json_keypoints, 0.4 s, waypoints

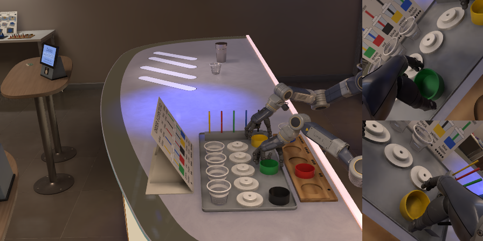R 576 -208 51, 0 0 -100, 99 16 0, 92, tips 15 -6 125, 24 98 125, 6 102 125, -10 40 66, -21 39 59. L 577 47 45, 0 0 -100, -93 37 0, 87, tips 15 4 125, 24 -99 126, 6 -97 125, -10 -41 66, -21 -39 60. Base. Camera 905 1629 917, 2 -92 -39, -100 -1 -4
{"right": {"points": [576.0, -208.6, 171.2, 521.0, -217.3, 51.1, 631.2, -199.1, 51.2], "thumb": [14.8, -6.5, 124.7], "index": [24.0, 98.3, 125.4], "middle": [6.2, 102.2, 125.4], "ring": [-9.9, 40.1, 66.1], "little": [-21.2, 39.4, 59.2]}, "left": {"points": [576.5, 46.7, 164.8, 527.0, 66.1, 44.6, 626.5, 26.9, 44.9], "thumb": [15.4, 3.5, 124.5], "index": [23.7, -99.3, 125.7], "middle": [6.0, -97.5, 125.1], "ring": [-9.5, -40.6, 65.5], "little": [-21.4, -38.8, 59.8]}, "base": [0.0, 0.0, 0.000]}

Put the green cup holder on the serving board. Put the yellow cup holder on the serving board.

{"right": {"points": [576.4, -208.6, 154.4, 527.9, -216.2, 34.3, 625.2, -200.2, 34.5], "thumb": [14.8, -0.1, 124.6], "index": [24.0, 91.0, 125.6], "middle": [6.1, 94.2, 125.4], "ring": [-10.0, 40.0, 65.4], "little": [-21.0, 39.3, 59.2]}, "left": {"points": [576.9, 47.5, 152.2, 533.2, 64.4, 32.0, 620.7, 29.0, 32.3], "thumb": [15.4, -2.8, 124.6], "index": [23.6, -93.1, 125.8], "middle": [6.0, -89.5, 125.1], "ring": [-9.5, -40.4, 65.2], "little": [-21.3, -38.8, 59.9]}, "base": [0.3, 0.1, 0.000]}
